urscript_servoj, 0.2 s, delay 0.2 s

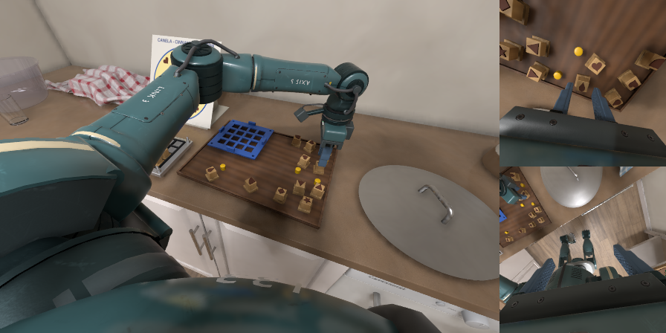R joints 161 28 -116 85 -30 109 -127, 323 -140 1361, 0 0 -100, 0 -100 0, 110. L joints 96 25 -101 75 -82 83 -19, 552 134 976, 0 -1 -100, 92 39 0, 36. Torso joints 414. Base. Head 37 44. Camera 95 49 1346, 57 43 -70, 60 -80 0
servoj([2.8141, 0.4813, -2.0159, 1.4859, -0.5318, 1.9038, -2.2118]) # right
rq_move(0) # right
servoj([1.6763, 0.4439, -1.7618, 1.3005, -1.4358, 1.4483, -0.3345]) # left
rq_move(172) # left
set_torso([0.414])
set_base([0.000, 0.000, 0.0000])
set_head([0.6412, 0.7731])

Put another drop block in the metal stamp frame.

servoj([1.6395, 0.4349, -1.7788, 1.2906, -1.4584, 1.4217, -0.3417]) # left
